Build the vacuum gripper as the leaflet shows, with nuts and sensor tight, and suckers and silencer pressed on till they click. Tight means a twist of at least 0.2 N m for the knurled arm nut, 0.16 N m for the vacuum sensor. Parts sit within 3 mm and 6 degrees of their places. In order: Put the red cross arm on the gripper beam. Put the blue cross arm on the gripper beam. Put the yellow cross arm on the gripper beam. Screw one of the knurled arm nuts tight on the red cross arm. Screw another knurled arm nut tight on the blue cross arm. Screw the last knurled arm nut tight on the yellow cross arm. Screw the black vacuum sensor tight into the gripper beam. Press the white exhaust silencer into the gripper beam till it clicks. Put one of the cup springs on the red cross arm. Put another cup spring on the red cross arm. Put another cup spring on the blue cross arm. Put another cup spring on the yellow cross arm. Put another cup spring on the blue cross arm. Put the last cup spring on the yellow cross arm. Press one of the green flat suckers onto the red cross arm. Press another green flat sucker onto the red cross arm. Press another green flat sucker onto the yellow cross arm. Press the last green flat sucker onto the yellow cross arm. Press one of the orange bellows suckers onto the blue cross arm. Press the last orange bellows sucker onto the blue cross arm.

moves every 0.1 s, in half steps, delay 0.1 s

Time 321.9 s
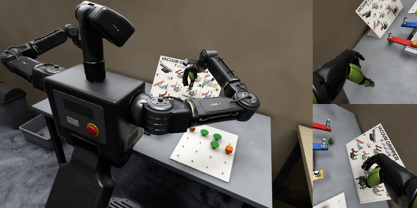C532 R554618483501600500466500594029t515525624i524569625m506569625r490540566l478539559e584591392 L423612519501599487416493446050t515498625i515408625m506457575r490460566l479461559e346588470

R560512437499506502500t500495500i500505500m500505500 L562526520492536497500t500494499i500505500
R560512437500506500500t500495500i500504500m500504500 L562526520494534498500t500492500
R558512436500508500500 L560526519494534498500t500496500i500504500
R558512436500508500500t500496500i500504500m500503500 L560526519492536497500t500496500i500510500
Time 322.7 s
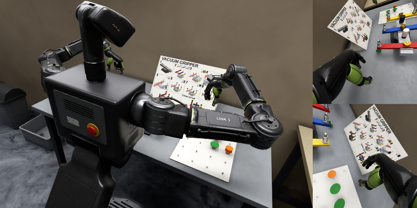C532 R580624457500600500477500597047t515516624i524578625m506578625r490540566l478539559e586591360 L450625528494597475400493497028t515483625i515423626m506457575r490460566l479461559e375597493

R559510439500506500500i500502500 L559528508494536498500t500498500i500505500e584508534
R558512436500506500500t500497500i500503500m500503500 L562532500494534498500t500497500i500505500
R558512433500508500500 L571538487494530498500t500499500i500503500
R556510437500508500500t500498500i500502500m500502500 L579544473494528498500t500493499i500507499m500500498r500500499l500499499
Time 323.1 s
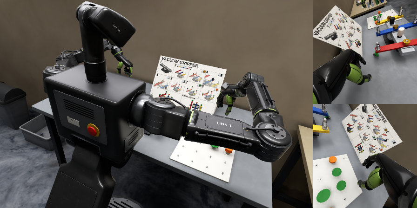C532 R593627443500600501482499598053t515513624i524581625m507581625r490540566l478539559e583590348 L464632528489595472403496523021t515479625i515428626m506457574r490460566l479461559e393599499

R547508448498506499500 L581548460494528498500t500498499i500503499m500499500r500500501l500499500
R535504461498504499500 L579548451494526498500t501493498i501509498m500500499r500500499l500500499
R517502480500502500500 L573548449494526498500t500501500i500498500m500500501r500500501l500500501
L564548452495524496500t500502501m500500501
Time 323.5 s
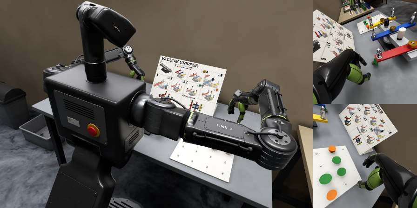C532 R602629435500600500485500599054t515512624i524581625m507582625r490540566l478539559e581588342 L482643518484594470410498543013t515473623i516434624m506457573r490460565l479461559e410605500

L545546461497516498500e543520492
R496496499 L524548470e519518494
L508544476
L500538480
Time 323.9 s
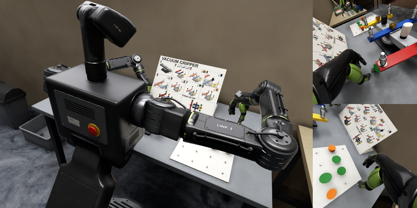C532 R602629435500600500485500599054t515512624i524581625m507582625r490540566l478539559e581588342 L489653511482594470413499549019t515477624i516430625m506456574r490460566l478461560e416610498

L495520489
hold
L498498499
hold
hold
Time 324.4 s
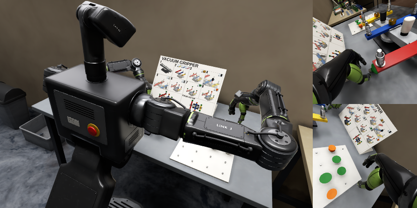C532 R602629435500600500485500599054t515512624i524581625m507582625r490540566l478539559e581588342 L489656510483594470413500549019t515477624i516430625m506456574r490460566l478461560e415612498

hold
R496496499 L494498501
R494496498
hold
hold
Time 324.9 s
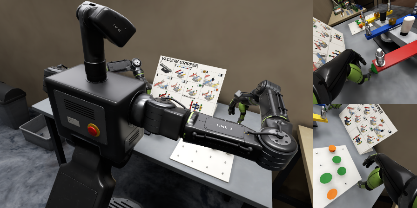C532 R601628435500600500485500599054t515512624i524581625m507582625r490540566l478539559e581588342 L488656510483594470413500549019t515477624i516430625m506456574r490460566l478461560e415612498

hold
L498504496500506500500t500496499i500501500
L496512492500512500500t500492498i500506499m500500497r500500497l500500498
L495518489500514500500t500497500i499500500m500500499r500500499l501500500
L495520489500514500500t500496500i500503500m500500499r500500499l501500499
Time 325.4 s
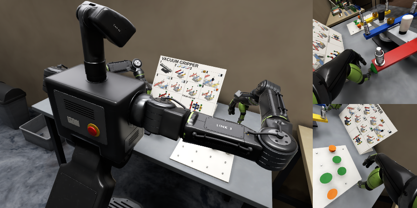C532 R601628434500600500485500599054t515512624i524581625m507582625r490540566l478539559e581588342 L488658509481594471416500554012t515472623i516432625m506456573r490460565l478461559e417613497

L494522491t500504501i500498501m500500502r500500502l500500501
L493520493r500500501
L492514494
L495506496i499500500
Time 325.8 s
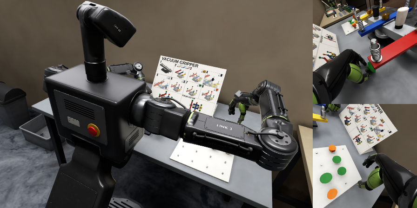C532 R601628434500600500485500599054t515512624i524581625m507582625r490540566l478539559e581588342 L487663507479594472418500558015t515474624i516431625m506457574r490460566l478461559e417615497

hold
hold
Lt500497500i500503500
Lt501493499i501507499m500500498r500500498l501500499
Lt500498500i500502500m500499500r499500500l501500500
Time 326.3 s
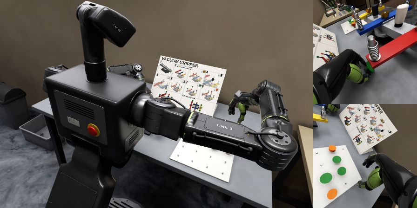C532 R601628434500600500485500599054t515512624i524581625m507582625r490540566l478539559e581588342 L487664507479594472418500558014t515474624i515432625m506457574r490460566l478461560e417615497

Lt500494499i500506499m500500499r500500499l500500499
Lt500498500i500503500m500500501r500500501l500500501
Li500504500
Lt500498501i500503501
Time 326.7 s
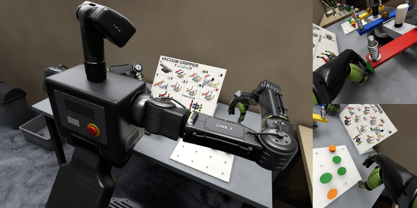C532 R601628435500600500485500599054t515512624i524581625m507582625r490540566l478539559e581588342 L487664507480594472418500558007t515469624i515438625m506457573r490460565l479461559e417615497

Li500504501
Lt500497500i501505500
Li501504499
Lt500493498i501507497m500500498r500500498l500500498
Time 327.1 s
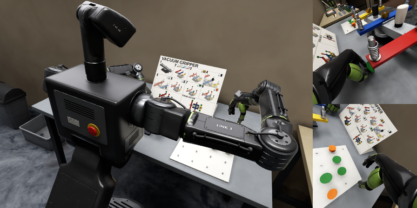C532 R601628434500600500485500599054t515512624i524581625m507582625r490540566l478539559e581588342 L487663507480594472418500558005t515468625i516440626m506457574r490460566l479461560e417615497

Lt501489496i502511496m500500497r500500497
Lm500500497l501500497
L501488506t501487496i502512496m500500497r500500497
L509472519t501487496m500500497r500500497l501499497
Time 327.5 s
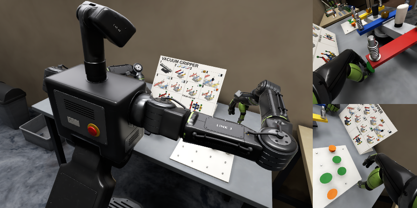C532 R601628435500600500485500599054t515512624i524581625m507582625r490540566l478539559e581588342 L487663507479594472418500558004t515467624i516441625m506456571r490460563l479461557e417615497

L515454528t501486496i501514495m500500497
L512444531498498499500m500500497r500500497l500500498
L505440531491492499500t502486496m500500497l500500498
L493442527484482498500m500500497r500499497l500500498
